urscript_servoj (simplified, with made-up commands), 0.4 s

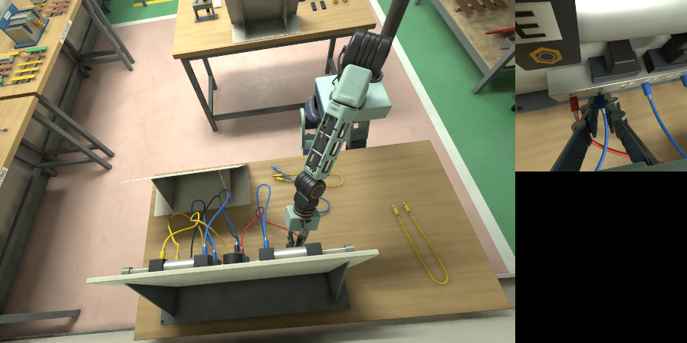R joints 23 38 -9 100 39 12 -69, 603 -316 79, 48 -22 -85, 0 -97 25, 13. Torso joints 368. Base. Camera 739 -357 967, -46 -6 -89, 9 99 -11
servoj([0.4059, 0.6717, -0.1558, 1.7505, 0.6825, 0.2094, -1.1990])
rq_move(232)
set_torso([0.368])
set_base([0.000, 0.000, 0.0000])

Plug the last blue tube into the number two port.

servoj([0.3682, 0.6992, -0.1868, 1.6977, 0.6745, 0.2304, -1.1633])
rq_move(255)
set_base([0.000, 0.000, -0.0004])
